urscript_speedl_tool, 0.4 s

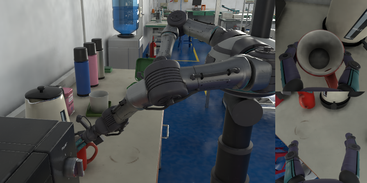R -8 371 862, -60 68 -42, -56 1 83, 83, tips 0 -50 96, 8 49 97, -8 50 97. L -199 429 652, -79 60 13, 17 0 99, 72, tips 0 41 97, 8 -42 97, -8 -42 97. Camera 515, 0 36 93, 100 0 0

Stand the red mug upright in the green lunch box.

speedl(in_tool([0.000, 0.000, 0.000, 0.00, 0.00, 0.00]), a=5) # right
rq_move(0) # right
set_thumb([0.000, 0.000, 0.000]) # right
set_index([0.000, 0.000, 0.000]) # right
set_middle([0.000, 0.000, 0.000]) # right
speedl(in_tool([0.033, 0.057, -0.074, -0.08, 0.00, 0.07]), a=5) # left
rq_move(80) # left
set_thumb([0.000, 0.000, 0.000]) # left
set_index([0.000, 0.000, 0.000]) # left
set_middle([0.000, 0.000, 0.000]) # left
